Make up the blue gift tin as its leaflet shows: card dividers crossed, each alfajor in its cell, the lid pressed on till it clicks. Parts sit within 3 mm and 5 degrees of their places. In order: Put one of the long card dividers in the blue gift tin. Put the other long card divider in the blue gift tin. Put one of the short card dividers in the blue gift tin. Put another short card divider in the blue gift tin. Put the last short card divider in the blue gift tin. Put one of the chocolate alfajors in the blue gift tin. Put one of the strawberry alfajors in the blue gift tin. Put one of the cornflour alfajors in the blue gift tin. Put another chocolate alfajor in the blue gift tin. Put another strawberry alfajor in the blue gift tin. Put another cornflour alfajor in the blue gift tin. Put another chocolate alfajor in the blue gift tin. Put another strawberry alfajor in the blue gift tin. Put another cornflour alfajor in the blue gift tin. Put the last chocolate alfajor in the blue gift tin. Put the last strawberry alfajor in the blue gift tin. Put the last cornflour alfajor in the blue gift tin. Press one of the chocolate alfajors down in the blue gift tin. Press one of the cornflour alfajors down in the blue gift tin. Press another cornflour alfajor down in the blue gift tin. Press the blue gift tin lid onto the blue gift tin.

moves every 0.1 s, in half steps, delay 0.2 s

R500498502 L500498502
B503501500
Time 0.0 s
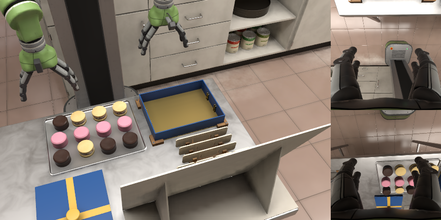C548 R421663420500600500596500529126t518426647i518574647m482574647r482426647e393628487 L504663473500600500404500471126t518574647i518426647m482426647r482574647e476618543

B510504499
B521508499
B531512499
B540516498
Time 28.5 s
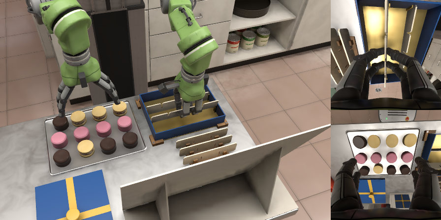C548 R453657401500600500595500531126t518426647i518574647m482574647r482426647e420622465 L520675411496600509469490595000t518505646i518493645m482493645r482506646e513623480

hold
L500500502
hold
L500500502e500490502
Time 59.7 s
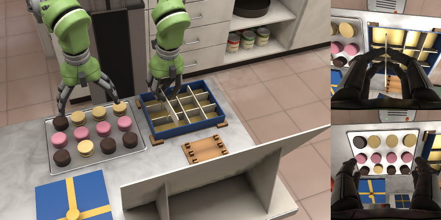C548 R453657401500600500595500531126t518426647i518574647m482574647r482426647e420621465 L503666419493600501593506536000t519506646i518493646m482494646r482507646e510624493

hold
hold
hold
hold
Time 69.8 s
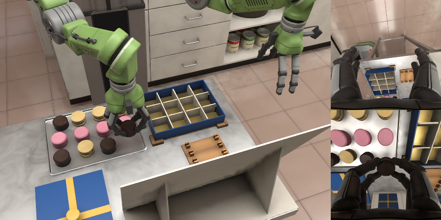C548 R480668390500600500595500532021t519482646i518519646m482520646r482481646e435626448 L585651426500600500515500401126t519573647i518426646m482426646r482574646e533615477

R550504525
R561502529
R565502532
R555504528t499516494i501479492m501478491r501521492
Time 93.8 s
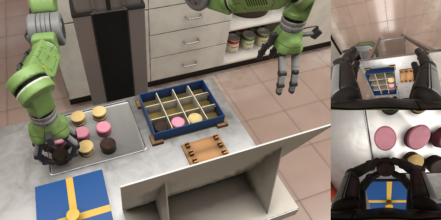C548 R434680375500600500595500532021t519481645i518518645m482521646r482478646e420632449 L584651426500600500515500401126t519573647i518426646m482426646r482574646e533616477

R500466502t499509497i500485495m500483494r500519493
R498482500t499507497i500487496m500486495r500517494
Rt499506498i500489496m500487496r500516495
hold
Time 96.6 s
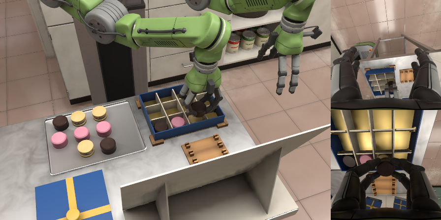C548 R532670410498600500595501532019t519482645i518517645m482521646r482478646e466622446 L585651426500600500515500401126t519573647i518426646m482426646r482574646e533616477

R519500508
R509504504t499508497i501486494m501484494r501519492
R502508502t499505498i501490496m501487496r501516494
R498514502m501487496r501516494
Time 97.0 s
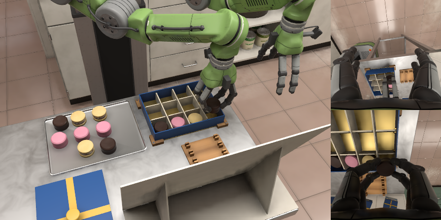C548 R541670413499600500595501532019t519482645i518517645m482521646r482478646e472618446 L585651426500600500515500401126t519573647i518426646m482426646r482574646e533616477

R496518501i501489496m501487496r501516494
R496518499i501489496r501516494
R496514501t499504499i501492497m501490497r501512496
R498506502t500502499i500497499m500497499r500504499
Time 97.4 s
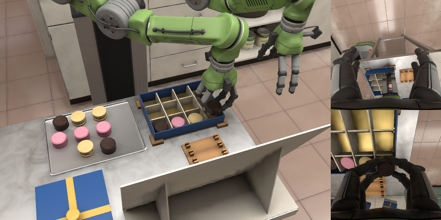C548 R542673413500600500595500532020t519482645i518518645m482521646r482478646e472619446 L584651426500600500515500401126t519573647i518426646m482426646r482574646e533616477

Rt500499500i500501500m500501500r500499500
Rt500499500i500501500m500501500r500499500
Rt500498500i500502500m500502500r500499500
Rt500497500i500502500m500502500r500498500
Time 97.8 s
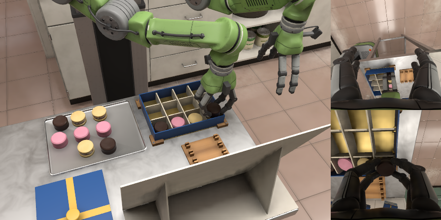C548 R542675413500600500595500532021t519481645i518518645m482522646r482477646e472620446 L584651426500600500515500401126t519573647i518426646m482426646r482574646e533616477

Rt500495500i500504500m500504500r500496500
Ri500504500m500504500
Rt500498500m500504500r500498500
Ri500501500m500503500r500501500
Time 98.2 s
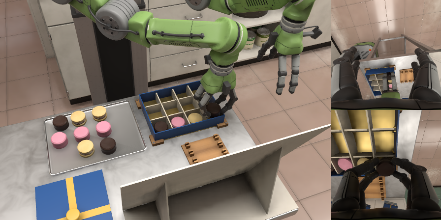C548 R542675413500600500595500532026t519479645i518520645m482524646r482475646e472620446 L584651426500600500515500401126t519573647i518426646m482426646r482574646e533616477

hold
Rt500499500i500502500m500500501r500501500
Rt500498501i500503501r500499500
Rt499497501
Ri500503501
hold
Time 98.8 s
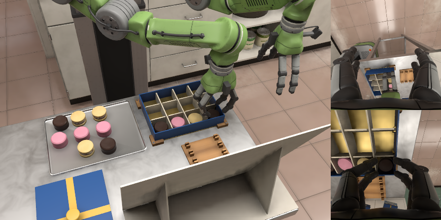C548 R542675413500600500595500532035t519474646i518525646m482528647r482473646e472620446 L584651426500600500515500401126t519573647i518426646m482426646r482574646e533616477

hold
R494490501i500503501
R488480499
R470482498i500501500
R448490495
R428492491
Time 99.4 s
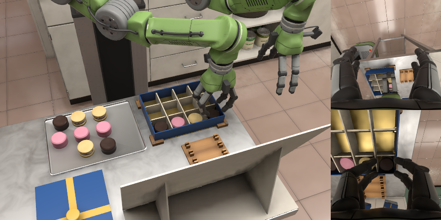C548 R541673413500600500595500532039t518473646i518528647m482527647r482472646e471620446 L585651426500600500515500401126t519573647i518426646m482426646r482574646e533616477

R417490488500500500500
R403494486
R393498483
R389502485
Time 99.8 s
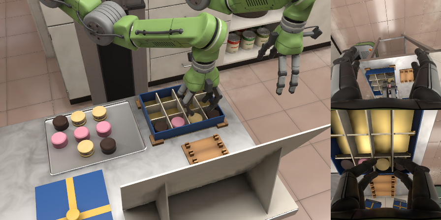C548 R527671411501600500595499532039t518473646i518528647m482527647r482472646e461626448 L584651426500600500515500401126t519573647i518426646m482426646r482574646e533616477

R389502485
R387502484
R387502484
R387504482
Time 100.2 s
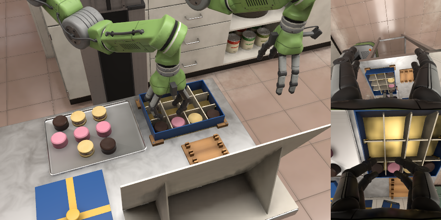C548 R504671407501600500595499532039t518473646i518528647m482527647r482472646e445632452 L584651426500600500515500401126t519573647i518426646m482426646r482574646e533616477

R389504483
R393502483
R401502485
R420502489
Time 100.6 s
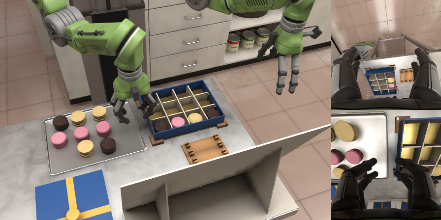C548 R480671403501600500595499532039t518473646i518528647m482527647r482472646e430634457 L584651426500600500515500401126t519573647i518426646m482426646r482574646e534616477

R442502494
R460500496
R474500497
R486500499
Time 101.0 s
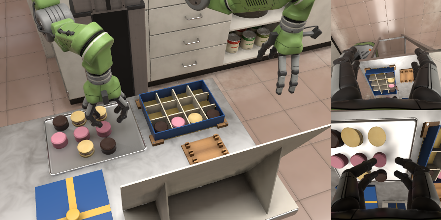C548 R465672401501600500595499532039t518473646i518528647m482527647r482472646e423634462 L584651426500600500515500401126t519573647i518426646m482426646r482574646e534616477

R494500501
hold
hold
hold
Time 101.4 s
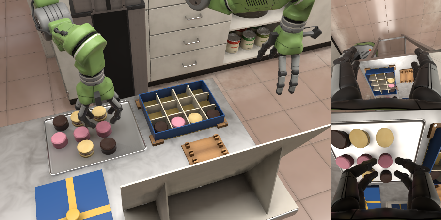C548 R460672400500600500595500532039t518473646i518528647m482527647r482472646e422634463 L584651426500600500515500401126t519573647i518426646m482426646r482574646e534616477

R498508502
R498518500
R496532499
R496538501
R498534502
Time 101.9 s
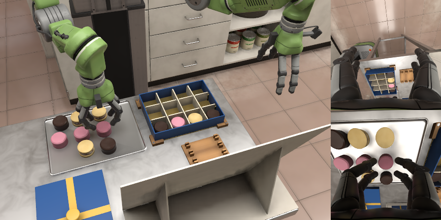C548 R460675400500600500595500532039t518473646i518528647m482527647r482472646e422635463 L584651426500600500515500401126t519573647i518426646m482426646r482574646e534616477

R498524502
Re494480511
R498502502
Re494478507
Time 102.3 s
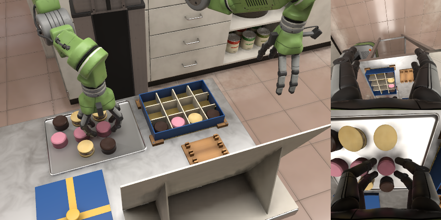C548 R460682400500600500595500532039t518473646i518528647m482527647r482472646e421639464 L584651426500600500515500401126t519573647i518426646m482426646r482574646e534616477

Rt500502500i500497500m500497500r500502500
Rt500508500i500492500m500491500r500508500e497486503 Le500502498
Rt500511500i500488500m500489500r500511500
Rt500504499i500494499m500493498r500506499
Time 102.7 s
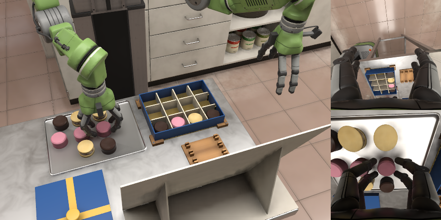C548 R460682400500600500595500532037t518474646i518527647m482526647r482473646e421637464 L584651426500600500515500401126t519573647i518426646m482426646r482574646e534616477

Rt500508497i500487496m500486495r500513496
Rt500513494i500480491m500478490r500520491
R500496500t500515494m500478490r500521491
R500486502m500479492r500520492
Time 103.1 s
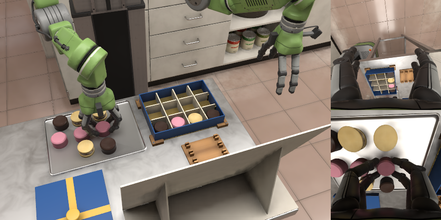C548 R460682400500600500595500532025t518479646i518520646m482521646r482479646e421636465 L584651426500600500515500401126t519573647i518426646m482426646r482574646e534616477

R498474502
R498454502
R498440502
R500448502
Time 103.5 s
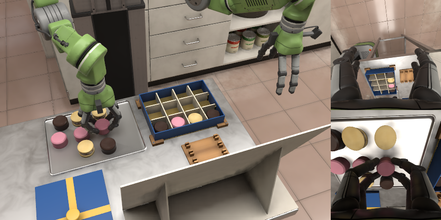C548 R460678400500600500595500532023t519480645i518519645m482520646r482480645e421635464 L584651426500600500515500401126t519573647i518426646m482426646r482574646e534616477

R500466502
R498482502
hold
hold
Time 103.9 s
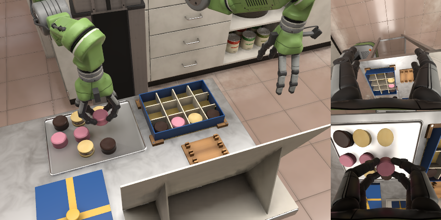C548 R460668400500600500595500532023t519480645i518519645m482519646r482480645e422630463 L584651426500600500515500401126t519573647i518426646m482426646r482574646e534616477

hold
R511500506
R526500512
R545502518
R561502521
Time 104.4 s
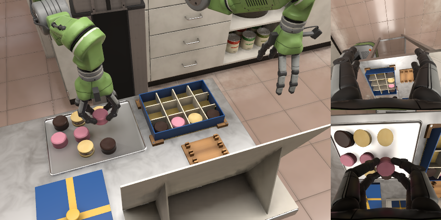C548 R461668400500600500595500532023t519480645i518519645m482519646r482480645e422629463 L584651426500600500515500401126t519573647i518426646m482426646r482574646e534616477

R578502527
R589502531
R593502534
R589504533
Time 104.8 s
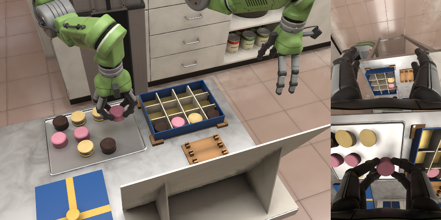C548 R474669404499600500595501532023t519480645i518519645m482519646r482480645e427630460 L584651426500600500515500401126t519573647i518426646m482426646r482574646e534616477

R572502528
R551500519
R534498513
R520500510
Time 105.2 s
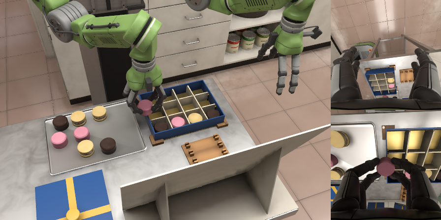C548 R492670411499600500595501532022t519480645i518519645m482519646r482480645e436631457 L585651426500600500515500401126t519573647i518426646m482426646r482574646e534616477

R509504506
R502510502i501483494m501480492r501520492
R498514500
R496520501
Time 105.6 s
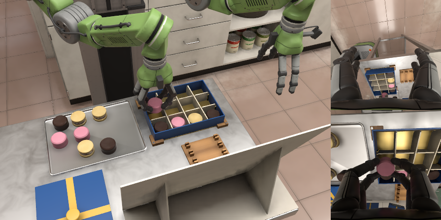C548 R498670413500600500595500532022t519480645i518519645m482519646r482480645e439631456 L584651426500600500515500401126t519573647i518426646m482426646r482574646e533616477

R496518501
R498514502t499510497i501487496m501485495r501515495
Rt500503499i500495499m500495499r500505499
R498500502t500499500i500501500m500501500r500499500
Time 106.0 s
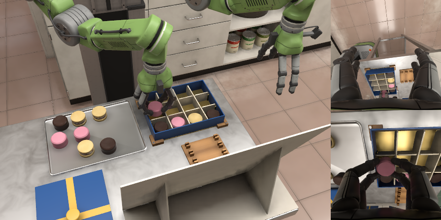C548 R498674413500600500595500532022t519480645i518519645m482519646r482480645e438633457 L584651426500600500515500401126t519573647i518426646m482426646r482574646e534616477

Rt500499500i500501500m500501500r500499500
Rt500498500i500502500m500501500r500499500
Rt500498500i500502500m500502500r500498500
Rt500496500i500503500m500503500r500497500
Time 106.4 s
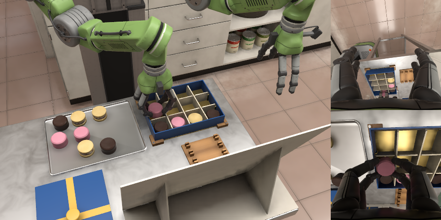C548 R498675413500600500595500532026t519479646i518521646m482521646r482478646e438634457 L584651426500600500515500401126t519573647i518426646m482426646r482574646e534616477

Ri500503499m500504499r500496499
Rt500498500i500503500m500503500r500498500
hold
hold
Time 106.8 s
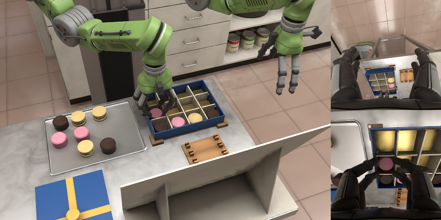C548 R498675413500600500595500532032t519476646i518523646m482524646r482475646e438634457 L584651426500600500515500401126t519573647i518426646m482426646r482574646e534616477

hold
hold
Rt499499500
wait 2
R496490501
R491480502
R473482502i500501500m500501500r500499500
R450490504t500499501i500502500r500498500
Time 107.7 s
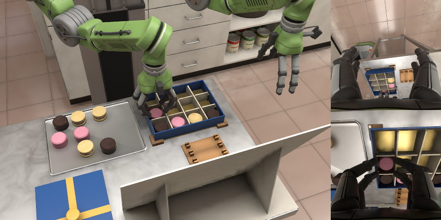C548 R498675413500600500595500532035t518474645i518525646m482526646r482474646e438634457 L584651426500600500515500401126t519573647i518426646m482426646r482574646e534616477

R433492506t500498501m500502500
R421490506i500502501
R409496505
R398502507
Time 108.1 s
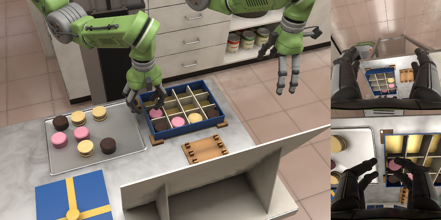C548 R489672413501600500595500532037t518473646i518527646m482527646r482473646e432633460 L585651426500600500515500401126t519573647i518426646m482426646r482574646e534616477

R398504507
R405504506
R425502505
R444502504
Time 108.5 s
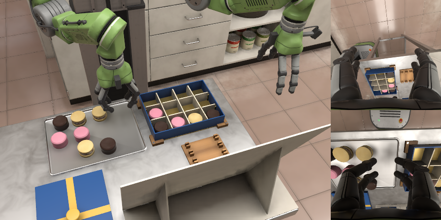C548 R469671414501600500595499532039t518472646i518528647m482528646r482472646e419634469 L584651426500600500515500401126t519573647i518426646m482426646r482574646e534616477

R462502504
R475502503
hold
R496500501
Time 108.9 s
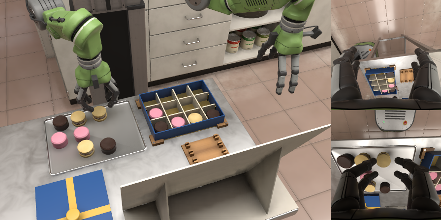C548 R456672415501600500595499532039t518472646i518528647m482528646r482472646e414633476 L584651426500600500515500401126t519573647i518426646m482426646r482574646e534616477

hold
hold
hold
R498508502
R498518502
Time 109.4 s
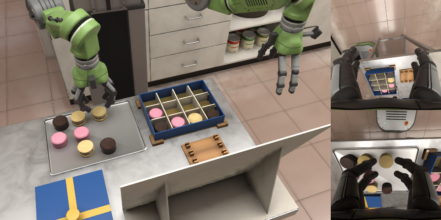C548 R455672415500600500595500532039t518472646i518528647m482528646r482472646e414633476 L584651426500600500515500401126t519573647i518426646m482426646r482574646e534616477

R500530502
R500540502
R498536502
R498522502
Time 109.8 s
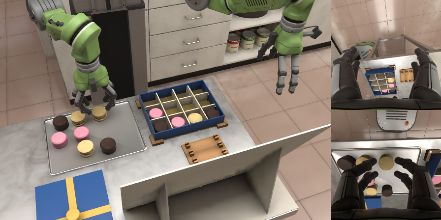C548 R455676415500600500595500532039t518472646i518528647m482528646r482472646e413635476 L584651426500600500515500401126t519573647i518426646m482426646r482574646e534616477

R500510502
hold
R498500502
Rt500502500i500497499m500498500r500502500
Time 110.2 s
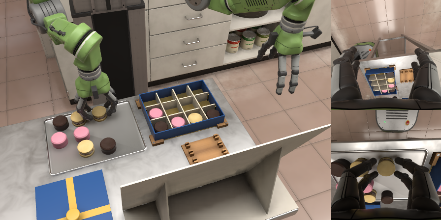C548 R455682415500600500595500532039t518472646i518528647m482528646r482472646e413638477 L584651426500600500515500401126t519573647i518426646m482426646r482574646e534616477

Rt500508500i500491499m500492500r500507500
Rt500511500i500488500m500489500r500511501
Rt500501500i500498500m500498500r500502500
Rt500505498i500492497m500491497r500509497
Rt500511495i500483493m500482493r500517493
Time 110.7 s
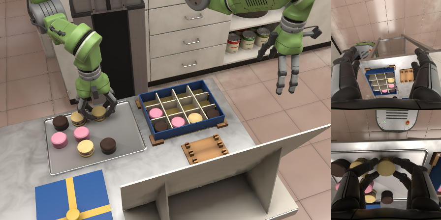C548 R454682415500600500595500532027t518479647i518522646m482523647r482477646e413638477 L584651426500600500515500401126t519573647i518426646m482426646r482574646e534616477

R500498502t500515494i500479491m500478491r500522491
R500486502
R498474502i500482493
R498454502
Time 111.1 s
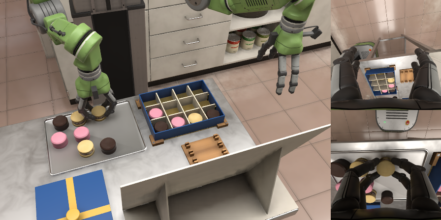C548 R455682415500600500595500532022t519480645i518519645m482520646r482479646e413638477 L584651426500600500515500401126t519573647i518426646m482426646r482574646e534616477

R500440502
R500448502
R500466500
R498484500
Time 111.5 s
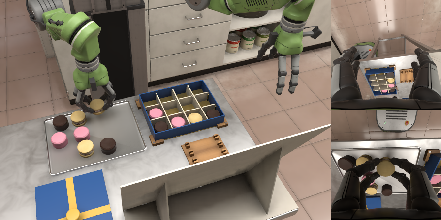C548 R455672415500600500595500532021t519481645i518518645m482520645r482479645e414634476 L584651426500600500515500401126t519573647i518426646m482426646r482574646e534616477

R498494502
hold
hold
R510500500
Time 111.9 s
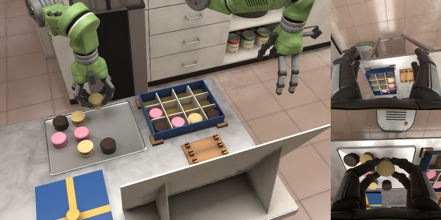C548 R455668415500600500595500532021t519481645i518518645m482520645r482479645e414631476 L584651426500600500515500401126t519573647i518426646m482426646r482574646e534616477

R523500497
R538500494
R555500493
R571500493
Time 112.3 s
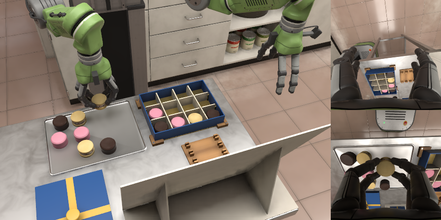C548 R458668415500600500595500532021t519481645i518518645m482520645r482479645e415631474 L584651426500600500515500401126t519573647i518426646m482426646r482574646e534616477

R584500491
R591500495
R596502500
R597502504
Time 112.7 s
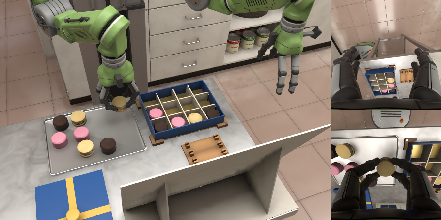C548 R475669413499600500595501532021t519481645i518518645m482520645r482479645e423632466 L584651426500600500515500401126t519573647i518426646m482426646r482574646e534616477

R596500508498498498500
R591498513
R582498517
R564500516
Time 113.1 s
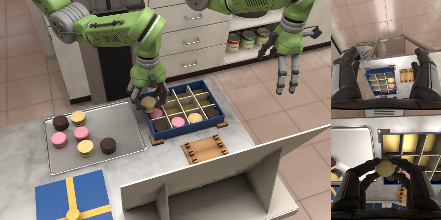C548 R496669414499600500595501532021t519481645i518518645m482520645r482479645e436632458 L584651426500600500515500401126t519573647i518426646m482426646r482574646e533616477

R545500511
R529498510
R517498508
R507504504
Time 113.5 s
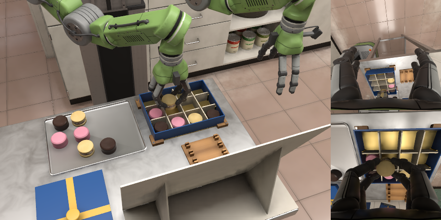C548 R509670417499600500595501532021t519481645i518518645m482520645r482479645e446631455 L585651426500600500515500401126t519573647i518426646m482426646r482574646e533616477

R500510502
R498520502
R498526500
R498522502i501483494m501481493r501521492
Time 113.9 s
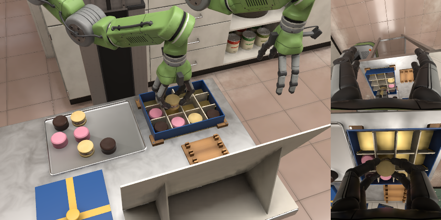C548 R511672417500600500595500533021t519481645i518518645m482520645r482479645e448632455 L584651426500600500515500401126t519573647i518426646m482426646r482574646e533616477

R496514501t499509497i501487495m501485495r501516494
R496506501t500503499i500495499m500495499r500506499
Rt500499500i500501500m500501500r500499500
Rt500499500i500501500m500501500r500499500
